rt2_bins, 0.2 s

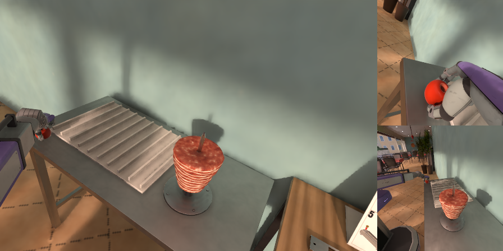R 372 640 49, 8 19 -98, 39 90 21, 53, tips 15 12 122, 24 79 123, 6 80 123, -8 28 65, -17 31 57. Base. Camera 232 -296 725, 63 54 -56, 72 -67 17

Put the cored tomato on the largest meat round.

0 128 127 155 128 128 128 151 128 128 128 128 128 128 128 128 128 128 129 127 128 128 128 128 128 128
